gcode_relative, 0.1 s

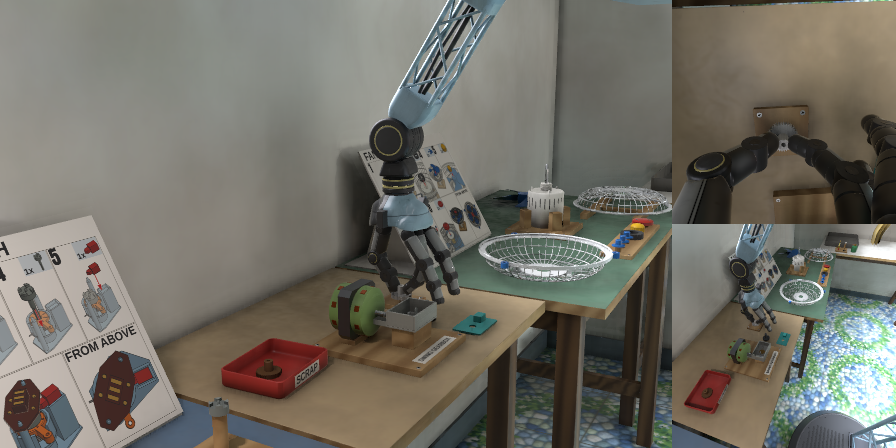R 627 -398 45, -3 0 -100, -100 8 3, 8, tips 0 -18 175, 30 96 176, 0 14 177, -30 97 176. Camera -22 808 480, 54 -81 -23, -84 -55 -2

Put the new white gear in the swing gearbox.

G91 G1 X0.0 Y0.1 Z2.4 A0.0 B0.0 C0.0 S0.0
